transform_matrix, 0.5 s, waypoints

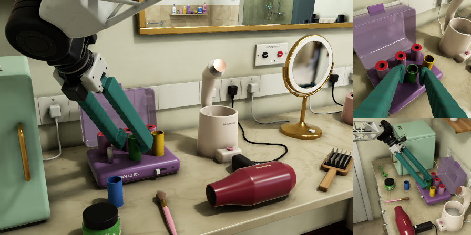R 983 433 105, 51 -45 -73, -67 -74 -1, 42. Camera 220 652 429, 86 -39 -32, -41 -91 0
matrix: 0.540 -0.671 0.508 0.983 -0.498 -0.741 -0.450 0.433 0.679 -0.010 -0.734 0.105; gripper: 0.042

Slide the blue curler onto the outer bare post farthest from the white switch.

matrix: 0.572 -0.669 0.474 0.931 -0.524 -0.743 -0.416 0.469 0.631 -0.011 -0.776 0.128; gripper: 0.056
